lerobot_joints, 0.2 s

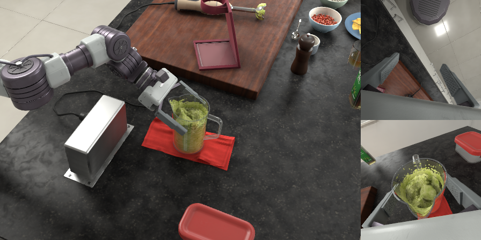R joints 112 53 -109 81 -70 -46 -23, 674 -562 114, 59 -66 -47, -75 -66 -1, 103. L joints 159 -4 -133 87 -40 70 -173, 446 -14 242, 0 0 -100, 0 100 0, 104. Torso joints 615. Camera 325 -1323 1025, 26 62 -74, 93 -36 2
{"right_j1.pos": 112.1, "right_j2.pos": 53.4, "right_j3.pos": -109.4, "right_j4.pos": 81.0, "right_j5.pos": -69.5, "right_j6.pos": -46.0, "right_j7.pos": -23.0, "right_grip.pos": 99, "left_j1.pos": 158.7, "left_j2.pos": -4.3, "left_j3.pos": -133.5, "left_j4.pos": 87.4, "left_j5.pos": -39.9, "left_j6.pos": 70.1, "left_j7.pos": -172.9, "left_grip.pos": 100, "t1.pos": 614.6}

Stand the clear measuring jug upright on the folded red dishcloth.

{"right_j1.pos": 111.9, "right_j2.pos": 53.4, "right_j3.pos": -109.6, "right_j4.pos": 80.8, "right_j5.pos": -69.2, "right_j6.pos": -46.0, "right_j7.pos": -23.2, "right_grip.pos": 100, "left_j1.pos": 158.6, "left_j2.pos": -4.4, "left_j3.pos": -133.5, "left_j4.pos": 87.2, "left_j5.pos": -39.9, "left_j6.pos": 70.2, "left_j7.pos": -172.9, "left_grip.pos": 100, "t1.pos": 614.6}
